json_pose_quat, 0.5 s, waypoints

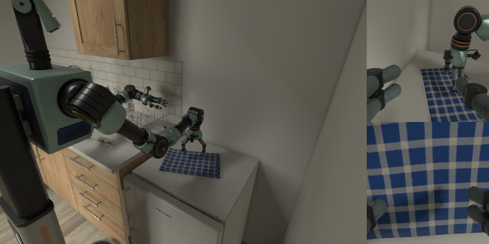R 606 -280 65, 1 1 -100, -40 92 0, 90, tips 0 -56 145, 12 51 146, -12 52 147. L 648 -16 277, 22 -94 -27, -97 -24 3, 61, tips 0 40 146, 12 -38 147, -12 -38 147. Camera -232 -759 683, 76 50 -41, 56 -83 2
{"right": {"position": [0.606, -0.280, 0.065], "rotation": [0.004, -0.206, 0.979, 0.003], "gripper": 0.090, "thumb": [0.000, -0.056, 0.145], "index": [0.012, 0.051, 0.146], "middle": [-0.012, 0.052, 0.147]}, "left": {"position": [0.648, -0.016, 0.277], "rotation": [0.383, 0.632, -0.483, 0.469], "gripper": 0.061, "thumb": [0.000, 0.040, 0.146], "index": [0.012, -0.038, 0.147], "middle": [-0.012, -0.038, 0.147]}}

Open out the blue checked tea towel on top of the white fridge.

{"right": {"position": [0.597, -0.311, 0.065], "rotation": [0.004, -0.062, 0.998, 0.008], "gripper": 0.058, "thumb": [0.000, -0.042, 0.146], "index": [0.012, 0.033, 0.146], "middle": [-0.012, 0.030, 0.147]}, "left": {"position": [0.649, -0.016, 0.276], "rotation": [0.383, 0.633, -0.483, 0.469], "thumb": [0.000, 0.039, 0.146]}}
